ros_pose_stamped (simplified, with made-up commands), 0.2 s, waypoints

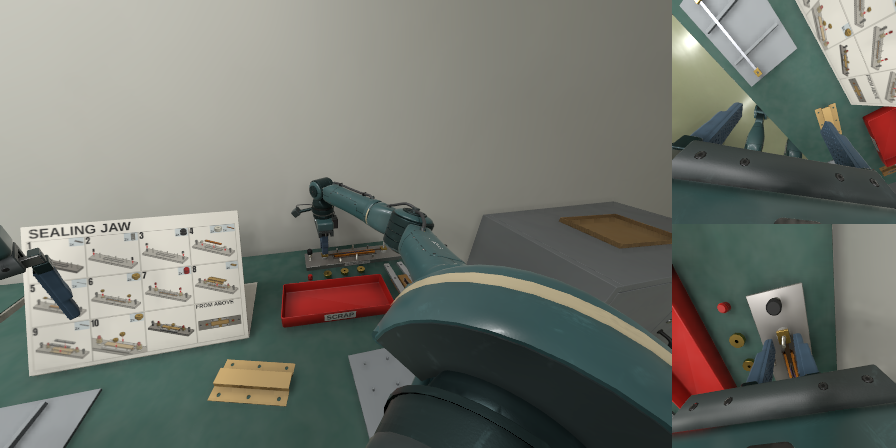R 516 -544 889, -1 0 -100, 77 -64 -1, 27. L 479 43 1088, 0 0 -100, 0 -100 0, 110. Base. Head -51 28. Camera 86 -71 1315, 55 -69 -47, -78 -63 0
right_pose: {position: {x: 0.5159, y: -0.5436, z: 0.8890}, orientation: {x: -0.905, y: -0.426, z: 0.004, w: 0.002}}
right_gripper: {position: 0.0269}
left_pose: {position: {x: 0.4786, y: 0.0433, z: 1.0876}, orientation: {x: 1.000, y: 0.000, z: 0.000, w: 0.000}}
left_gripper: {position: 0.1100}
base: {forward: 0.0000, left: 0.0000, turn_left: 0.000}
head: {pan: -0.895, tilt: 0.484}

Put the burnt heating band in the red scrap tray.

right_pose: {position: {x: 0.5159, y: -0.5436, z: 0.8749}, orientation: {x: -0.905, y: -0.426, z: 0.004, w: 0.001}}
left_pose: {position: {x: 0.4787, y: 0.0434, z: 1.0876}, orientation: {x: 1.000, y: 0.000, z: 0.000, w: 0.000}}
base: {forward: -0.0001, left: 0.0001, turn_left: 0.000}
